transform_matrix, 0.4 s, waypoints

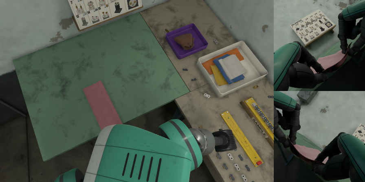R 232 -47 835, 65 41 -64, 54 34 77, 0, tips 15 38 125, 16 53 126, 6 44 67, -10 42 59, -22 40 54. L 231 42 835, 65 -40 -65, -55 34 -76, 0, tips 15 -38 126, 17 -51 125, 6 -44 66, -10 -42 58, -22 -41 53. Base. Camera -14 -11 2042, 35 -17 -92, -44 -90 0
right matrix: -0.532 0.542 0.651 0.232 0.847 0.342 0.407 -0.047 -0.002 0.768 -0.641 0.835; gripper: 0.000; thumb: 0.015 0.038 0.125; index: 0.016 0.053 0.126; middle: 0.006 0.044 0.067; ring: -0.010 0.042 0.059; little: -0.022 0.040 0.054
left matrix: -0.526 -0.550 0.648 0.231 -0.850 0.342 -0.400 0.042 -0.002 -0.762 -0.648 0.835; gripper: 0.000; thumb: 0.015 -0.038 0.126; index: 0.017 -0.051 0.125; middle: 0.006 -0.044 0.066; ring: -0.010 -0.042 0.058; little: -0.022 -0.041 0.053
base: 0.000 0.000 0.000

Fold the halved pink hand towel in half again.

right matrix: -0.533 0.541 0.650 0.215 0.846 0.342 0.408 -0.046 -0.002 0.768 -0.640 0.842; thumb: 0.016 0.049 0.122; index: 0.018 0.044 0.123; middle: 0.006 0.045 0.065; ring: -0.010 0.042 0.058; little: -0.022 0.041 0.052
left matrix: -0.527 -0.549 0.648 0.214 -0.850 0.343 -0.401 0.041 -0.002 -0.762 -0.647 0.843; thumb: 0.016 -0.052 0.122; index: 0.019 -0.041 0.122; middle: 0.006 -0.044 0.065; ring: -0.010 -0.042 0.057; little: -0.022 -0.041 0.052
